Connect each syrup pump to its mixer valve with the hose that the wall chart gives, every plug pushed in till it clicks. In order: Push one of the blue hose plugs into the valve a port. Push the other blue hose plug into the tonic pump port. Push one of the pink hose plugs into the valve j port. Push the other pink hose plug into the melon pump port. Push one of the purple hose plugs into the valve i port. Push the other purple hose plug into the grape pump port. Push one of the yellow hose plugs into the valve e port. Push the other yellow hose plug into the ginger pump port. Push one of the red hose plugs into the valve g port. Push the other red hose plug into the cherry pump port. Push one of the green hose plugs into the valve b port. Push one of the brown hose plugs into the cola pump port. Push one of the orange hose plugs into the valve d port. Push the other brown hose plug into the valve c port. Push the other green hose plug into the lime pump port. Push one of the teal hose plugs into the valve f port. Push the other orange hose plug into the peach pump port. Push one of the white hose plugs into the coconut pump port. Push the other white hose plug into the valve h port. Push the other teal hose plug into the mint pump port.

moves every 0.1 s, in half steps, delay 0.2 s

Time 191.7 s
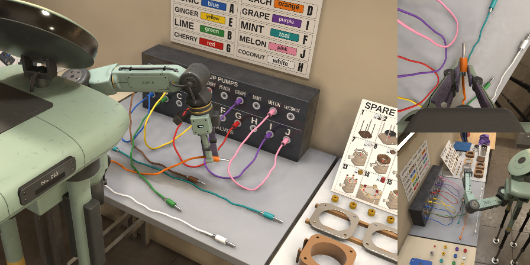C531 R514691549522597498492499400015e414654569

R474456582502462500500e477474485
R474456582500462500500e483476486
R473460586500462500500e485474484
R473464588502462500500
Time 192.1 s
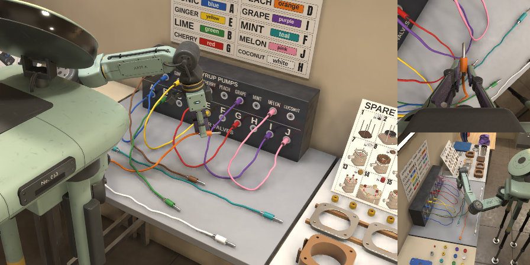C531 R509682567522597504521500402015e409649565

R474470591502460500500
R474478593502460500500
R474488593502462500500e501486494
R472494592502462500500e505488497
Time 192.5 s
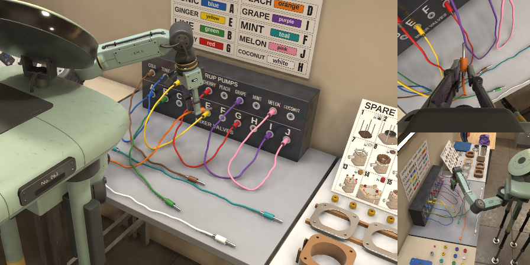C531 R503674587520598510549499413015e408645563

R470496594502460498500e506492499
R470502594502462500500e512494501
R472512594505462503500e520494504
R476522585509466508500e523496505
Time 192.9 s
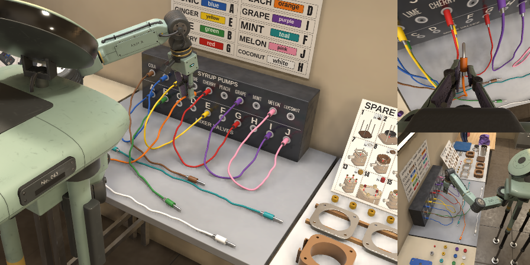C531 R496673607516597516572499431015e410643563

R482542553515480517500
R487560530520490529500
R490562516522498533500e522514513
R488558516521500535500e523522515
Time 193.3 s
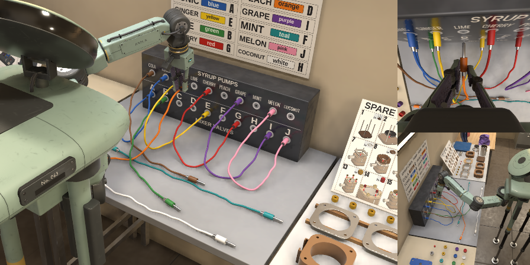C531 R491680623503597525584511447015e414643564

R486554517522500533500e523510509
R482552519522502533500e523502505
R479558522518502530500e519506506
R474562525515500524500e512516509
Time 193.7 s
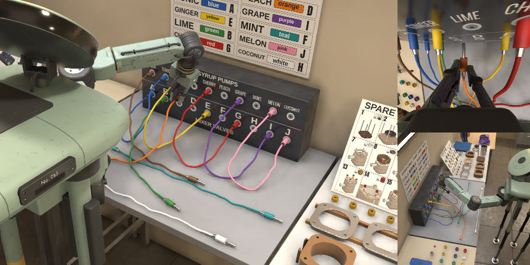C531 R488692627478589540578541452015e419646567

R477552522509500514500e503516507
R483534513
R491516506
hold
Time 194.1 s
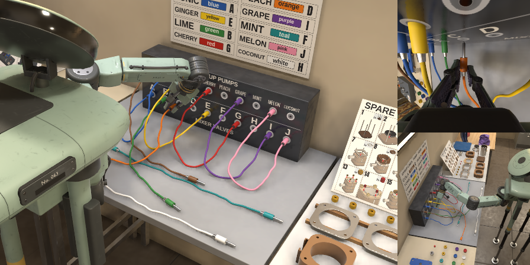C531 R483704632466580548570556457015e420649568

hold
hold
hold
R502500502
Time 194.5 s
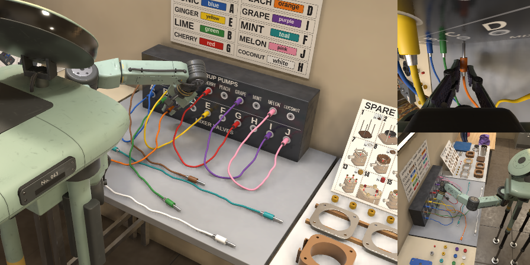C531 R482705632466581548570556456015e420649568

R503500505
R505500507
R506500509
R506500509
R506500509
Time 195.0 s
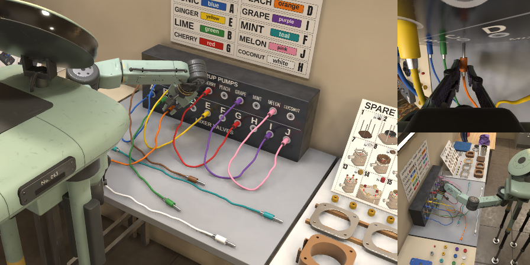C531 R483705633466581548570556456015e421650569

R506500509
R508500512
R506500509
R506500509
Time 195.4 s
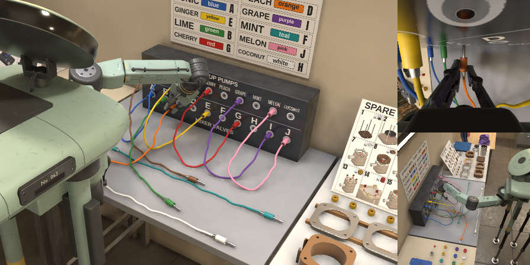C531 R485705636466581548571556457015e423651569

R508500510
R508500512
R508500512
R508500512
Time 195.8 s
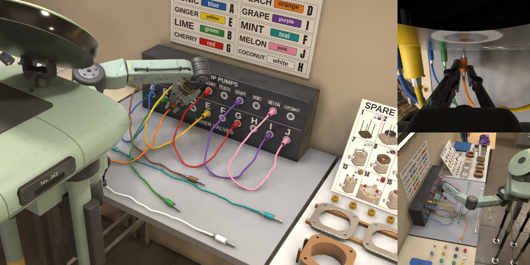C531 R486705637465581548571556457015e425651570

R509500514
R511502517
R511502517
R509502516
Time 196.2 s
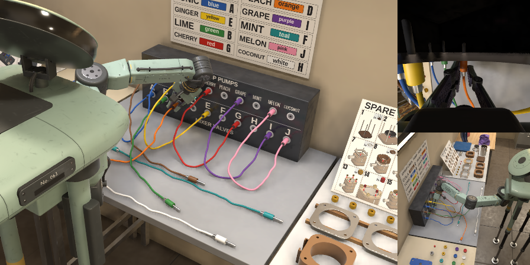C531 R487705639465581547570556456015e428652570

R509502514
hold
hold
hold
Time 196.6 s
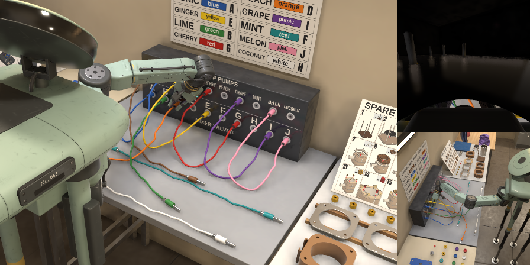C531 R488705640465581547570556456015e429653570

hold
hold
R504502509
R500502500e491490496
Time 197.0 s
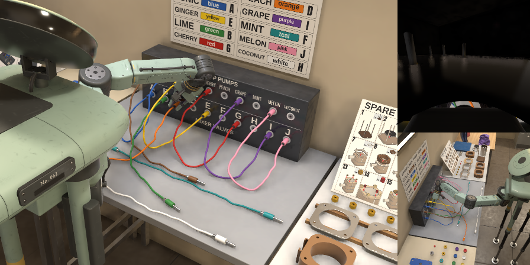C531 R488705640465581547570556456015e429653570

R494500491
R486500479
R482500470498498502500
R479498465
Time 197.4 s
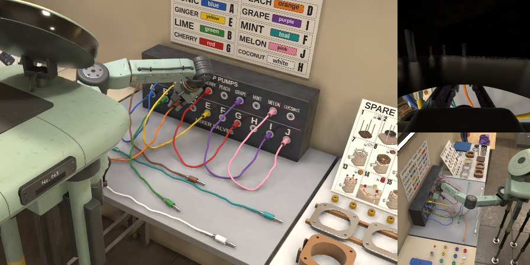C531 R487705639466580549570556457015e426651570

R480498467
R484498472496500499500
R489500475495498497500
R500500480490498488500e480498496
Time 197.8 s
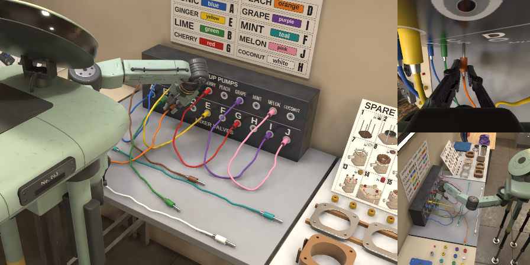C531 R483705633466581548571556456015e421650568

R516500483485500476500
R521500486484500472500
R523500487484502470500
R523500487484502470500
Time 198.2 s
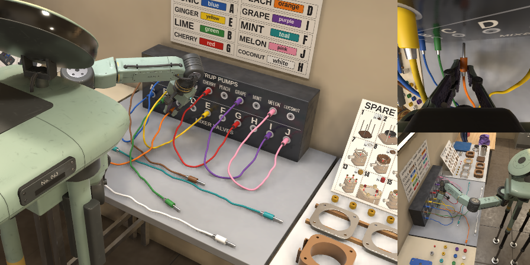C531 R485705629478589539578540452015e416651568

R523500487482500470500
R523500487482500470500e479524502
R523500487484500470500e478522499
R519498490489500477500
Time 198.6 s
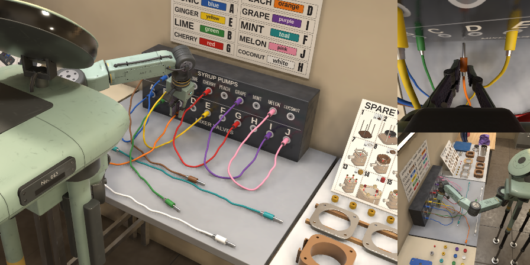C531 R491705626500596527584515448015e411657568

R512498492491500484500
R507500497496500491500
hold
R500500500
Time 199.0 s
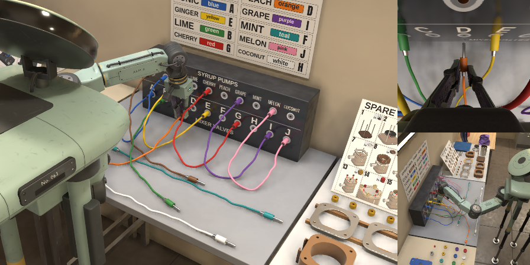C531 R494704624513597521585500448015e408661568

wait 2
R502500502
R503500505
R504500509
R504500511
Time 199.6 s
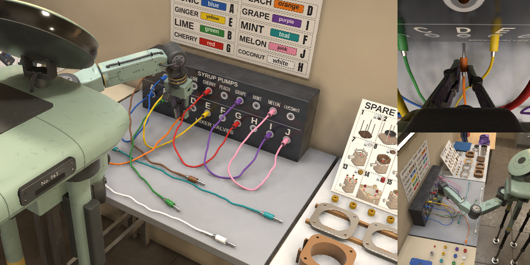C531 R494704624513597521585500448015e408661569

R506500509
R506502509
R506502509
R506500509
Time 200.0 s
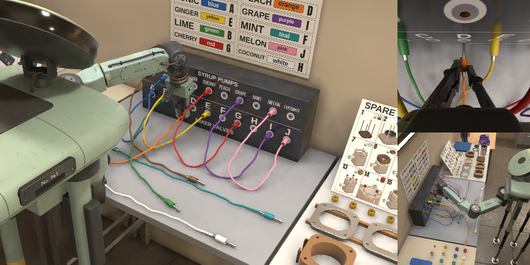C531 R495704626513597521585500448015e410661569

R506500509
R506502511
R506500509
R506500509
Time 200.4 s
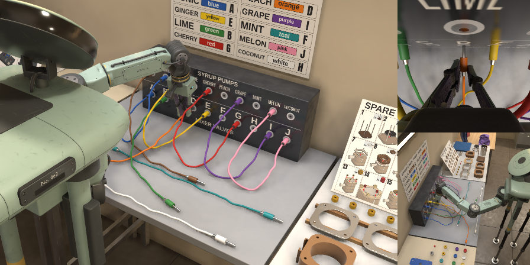C531 R496704629513597521585500448015e413662570

R508500512
R507500514
R508502512
R508502512
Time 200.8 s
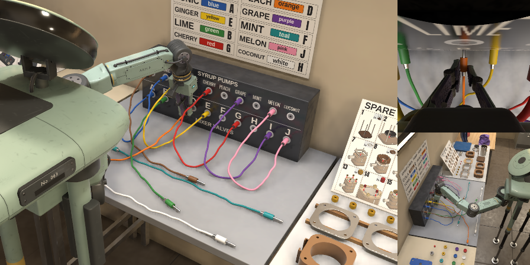C531 R497704630512597520585500448015e415662571

R509502514
R511502517
R510502519
R510502519
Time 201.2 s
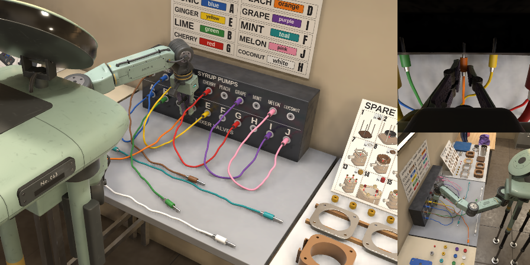C531 R498704632512597520585500448015e417662571

hold
R506502509
hold
hold
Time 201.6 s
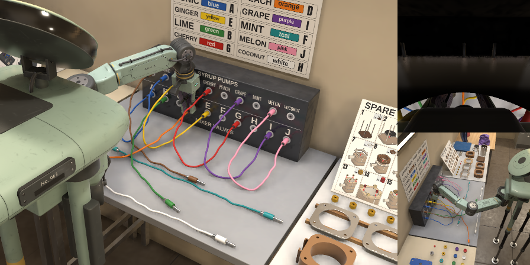C531 R499704633512597519585500448015e419662571

R503502505e494498499
R500502500503500497514e488494497
R498502500502500498513
hold
hold
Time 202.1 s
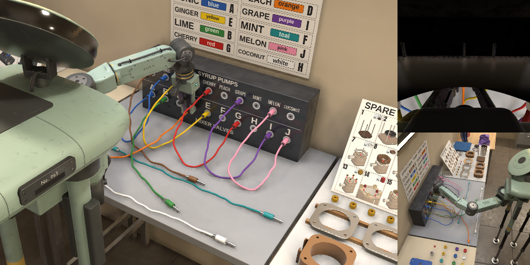C531 R499705633513597520585500448019e417661571

hold
hold
R500496498
R499474496
R497446495
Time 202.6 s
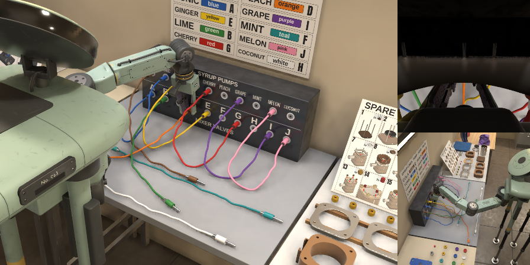C531 R499704633513597521585500448028e417661571

R495418493
R494404489500502500500e511450488
R494400480500506500500e507446485
R496404471500510500500e503454484
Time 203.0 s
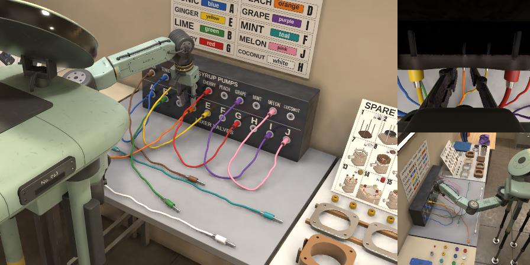C531 R498691632513597521585500448028e418654569

R500434451498520500500e488472487
R504468431498532500500e473490490
R508490424500538502500e469500493
R510500426500536502500e472508496
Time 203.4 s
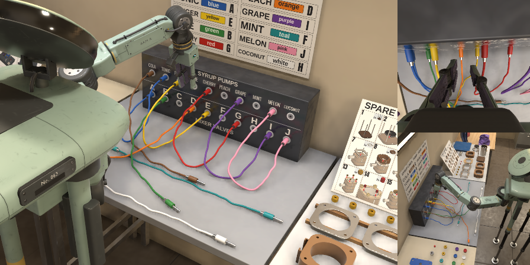C531 R498673623516597519578499438028e416647566

R510504424498538500500e474508497
R508504426498538500500e478512497
R508504424498538502500e484514501
R510504426498536502500e487512501
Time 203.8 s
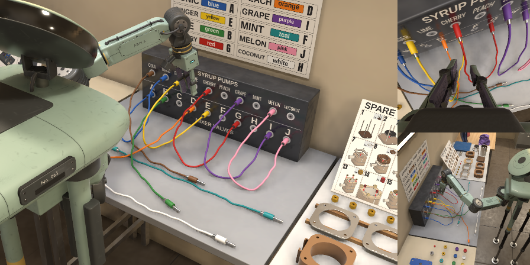C531 R500673606520597514558500418028e410648565

R510508426498538502500e489514502
R509512428498538500500e491516502
R507516428498538500500
R507520430498536502500
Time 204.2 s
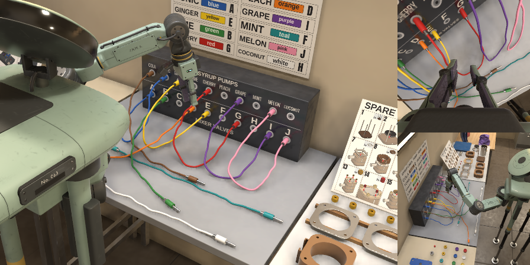C531 R501674590522597508533500405028e407651566

R506526432498536502500
R508530434498536500500
R508534436500536500500e501524506
R506536436500538502500e503522507
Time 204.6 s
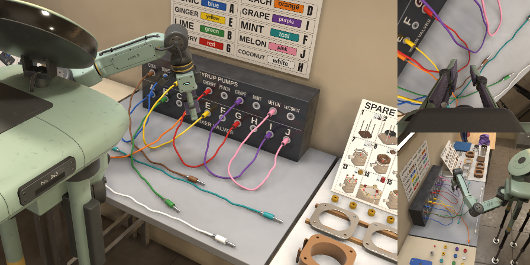C531 R503679575523597501505500400028e406657567

R506538436500538502500
R507540440498536500500
R507546448498536500500
R505552458500536502500
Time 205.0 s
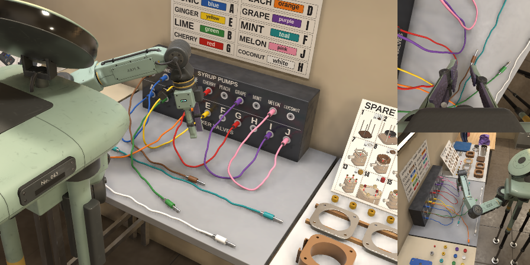C531 R504687561522597495477501403028e407663569

R503560476500536502500e507538508
R500564490500534500500
R500554498500524500500
R500538500500512500500
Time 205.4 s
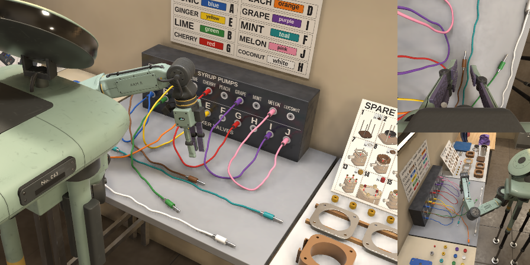C531 R505699553519598489452500413028e409672571

R500518500
hold
R500500500
hold
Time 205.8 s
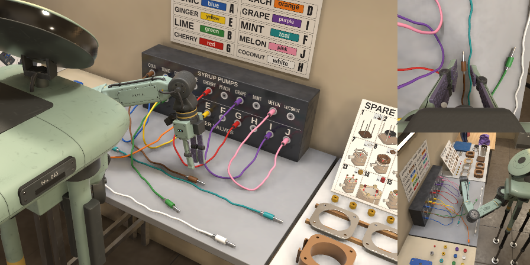C531 R505706553518598488444500417028e409676571

hold
R523510489500496500487
R546522477500492502500
R551536474500492502500
R540544478500494500500e533506507
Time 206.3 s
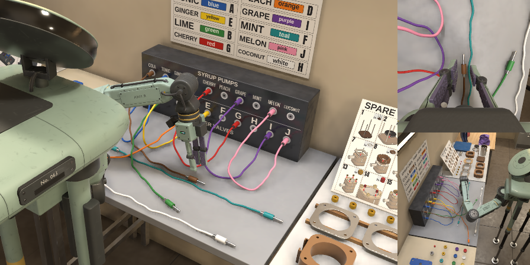C531 R510708550518598488447500415023e414676572

R521540488
R507534497
R500528500
R498524500500500500509
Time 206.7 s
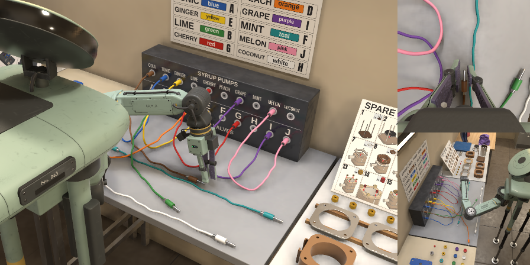C531 R515717547518598489449499414015e418678573

R494514501
R491506504
R488502508
R486500507
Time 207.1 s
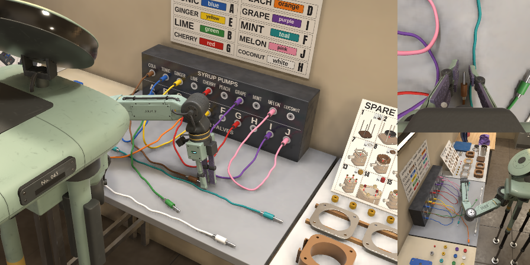C531 R514721548518598489449499414024e417681573

R484500509
R479500512
R474500515
R472500516e467500491
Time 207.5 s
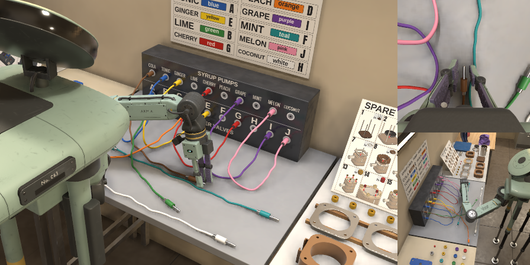C531 R511721550518598489449499414024e413682572

R472500516
R472500515
R474502515
R477502513
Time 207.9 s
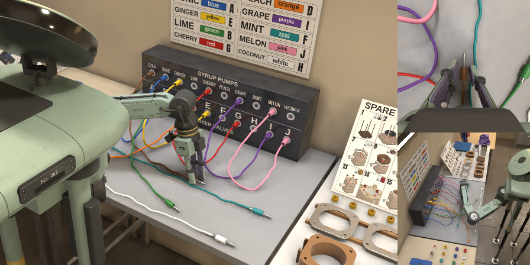C531 R505720553518598489449499414024e406682570

R486500507
R495500503500500500500
hold
hold
